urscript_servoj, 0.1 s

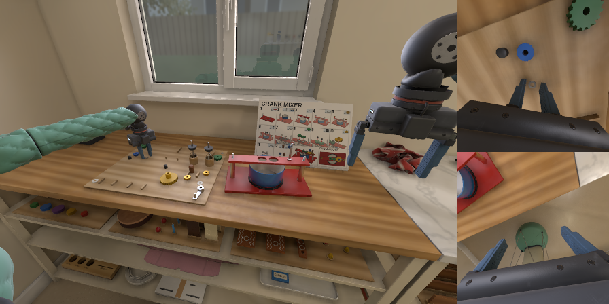R joints 114 49 -85 125 -64 99 -101, 557 -147 261, 0 0 -100, 0 -100 0, 110. L joints 90 79 -88 90 90 -91 -98, 718 703 23, 1 0 -100, 94 -34 1, 28. Torso joints 505. Base. Camera 145 37 462, 82 33 -48, 37 -93 0
servoj([1.9818, 0.8517, -1.4894, 2.1849, -1.1257, 1.7242, -1.7625]) # right
rq_move(0) # right
servoj([1.5629, 1.3735, -1.5348, 1.5778, 1.5649, -1.5864, -1.7149]) # left
rq_move(190) # left
set_torso([0.505])
set_base([0.000, 0.000, 0.0000])

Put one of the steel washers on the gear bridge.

servoj([1.5569, 1.3729, -1.5357, 1.5778, 1.5631, -1.5791, -1.7145]) # left
